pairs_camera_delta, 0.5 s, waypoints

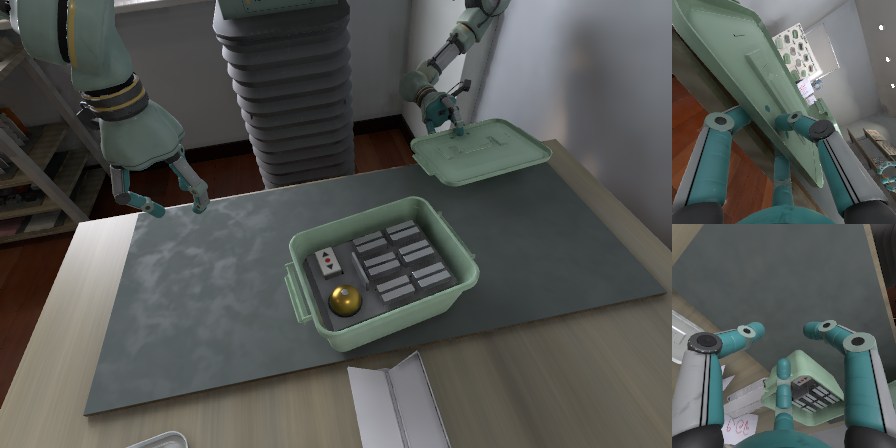R -231 -37 495, 7 64 77, 82 -47 32, 49, tips 0 -33 146, 28 16 146, -29 16 146. L 298 -222 804, 30 72 -63, -7 -64 -77, 19, tips 0 -3 142, 20 -15 147, -20 -15 147. Base. Camera 554, -7 -64 -76

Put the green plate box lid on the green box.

R: position x=+1 y=+0 z=+0 grip=-1 thumb thumb_x=+0 thumb_y=+1 thumb_z=+0 index index_x=+0 index_y=+0 index_z=+0 middle middle_x=+0 middle_y=+0 middle_z=+0 | L: position x=+1 y=-9 z=-14 rotation rx=+0.0 ry=-0.3 rz=+0.2 grip=+1 thumb thumb_x=+0 thumb_y=-21 thumb_z=-18 index index_x=-6 index_y=+19 index_z=-5 middle middle_x=+6 middle_y=+19 middle_z=-5 | base forward=-1 left=-1 turn_left=+0.0
